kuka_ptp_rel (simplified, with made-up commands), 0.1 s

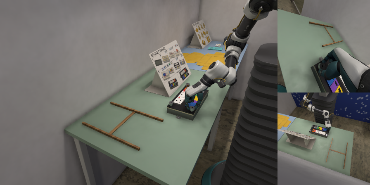R joints -45 18 124 -24 -63 75, 190 -363 70, 1 -1 -100, 63 -78 1, 11, tips 15 27 124, 16 63 125, 6 44 68, -10 42 60, -21 40 55. Torso joints 454. Base. Camera 963 -96 599, -69 -54 -48, -60 80 -4

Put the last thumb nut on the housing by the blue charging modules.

PTP_REL {A1 -0.01, A2 0.08, A3 -0.06, A4 0.03, A5 0.04, A6 0.08}
GRIP(0.0)
